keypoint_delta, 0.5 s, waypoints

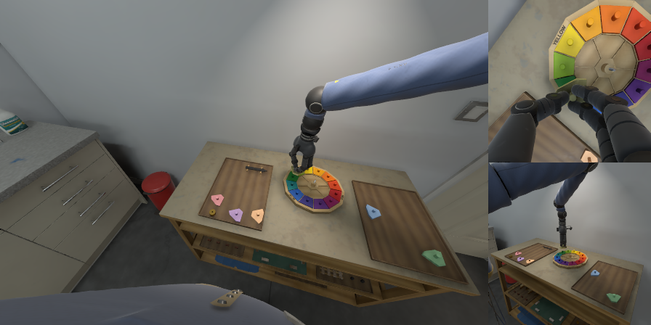R 268 596 574, 0 100 1, 48 1 -88, 0, tips 0 -12 176, 15 12 178, -15 8 177. Base. Camera 708, 0 70 71, 100 0 0

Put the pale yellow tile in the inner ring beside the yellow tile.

R572512502493500492506500504t500502499i500497499m500500500 B500500500
